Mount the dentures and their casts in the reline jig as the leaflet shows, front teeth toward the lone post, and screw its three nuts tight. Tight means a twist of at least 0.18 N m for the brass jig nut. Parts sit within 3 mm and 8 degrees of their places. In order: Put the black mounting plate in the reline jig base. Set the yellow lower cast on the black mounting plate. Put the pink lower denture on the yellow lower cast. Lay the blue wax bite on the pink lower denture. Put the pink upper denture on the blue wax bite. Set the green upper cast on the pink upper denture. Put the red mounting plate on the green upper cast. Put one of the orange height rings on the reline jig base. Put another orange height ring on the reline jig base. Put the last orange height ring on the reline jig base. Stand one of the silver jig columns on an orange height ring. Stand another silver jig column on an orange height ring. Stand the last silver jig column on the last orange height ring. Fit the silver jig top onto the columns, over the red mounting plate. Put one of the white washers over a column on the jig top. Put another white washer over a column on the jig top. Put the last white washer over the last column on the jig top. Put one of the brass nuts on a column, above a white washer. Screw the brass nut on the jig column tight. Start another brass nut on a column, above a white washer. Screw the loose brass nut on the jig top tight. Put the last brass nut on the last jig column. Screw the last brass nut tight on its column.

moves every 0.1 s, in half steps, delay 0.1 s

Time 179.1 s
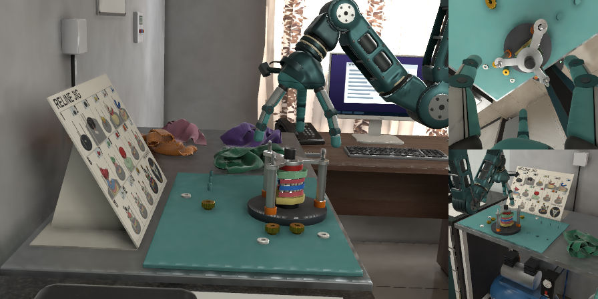C513 R539552516499600500594500533148t500415652i573542652m427542653e607536523

R502424496494436516500i490494500
R506432490486432530500t500508500i490494500m509495500
R510468468480448526500t500506500i490494500m509495500
R509510444478470512500t500505500i490494500m509495500
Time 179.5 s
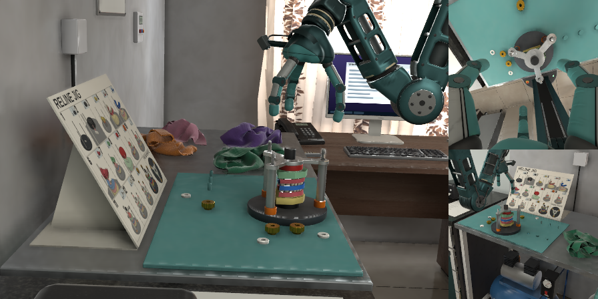C513 R539538515488599494572513569126t500428653i562536653m438536653e600534526

R507550436486492496500t500505500i490494500m509495500
R507576440498508482500t500506500i490494500m509495500
R509588448508516476500t500507500i490494500m509495500
R513592456514516478500t500508500i490494500m509495500
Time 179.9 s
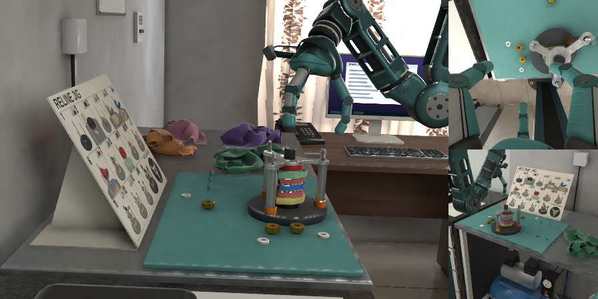C513 R541546502490598484565519574104t500435653i550529653m448530653e608536523

R517596464514516484500t500509500i490494497m510494500
R522596470512518492500t500509500i490494492m510494497
R526594476510518498500t500509500i490494488m510494492
R528594480508514502500t500508500i489494487m510494487
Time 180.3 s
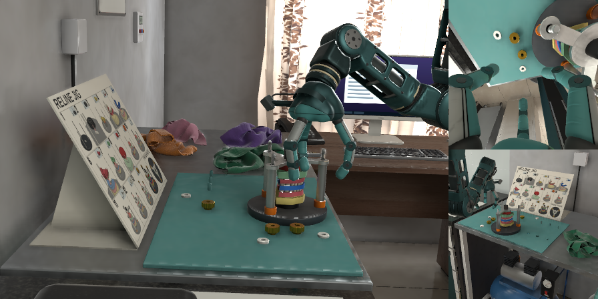C513 R545567494502600494575503566079t500446653i537521650m460523652e616537522

R522584484508510504500t500511494i490494491m510494486
R516566490506508504500t500512490i491495495m510494491
R508536496t500512487i498499498m508495495
R502512500t500512489i497498500m503499499
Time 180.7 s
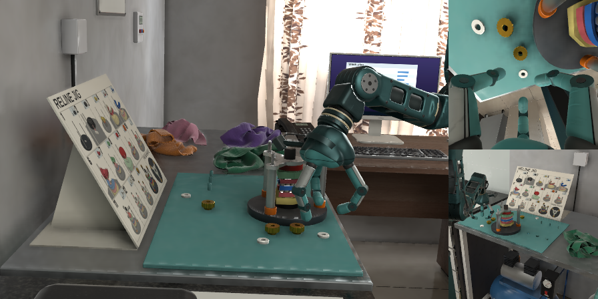C513 R549584491500600500580500560050t500459648i524514637m473516638e624537525

R500502500t500510493m503498500
Rt500507497i498499500m502499500
Rt500503500m501500499
Rt500498502i493496496m507496496
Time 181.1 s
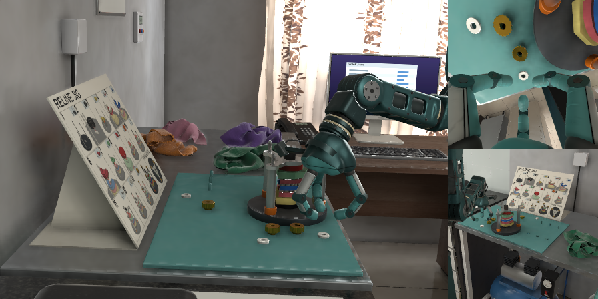C513 R550586491500600500581500559036t500472637i522513637m477513637e625537525

Rt500494501i500500499m501500500
Rt500502499i501501501
Rt500505498i503502502
R500502500
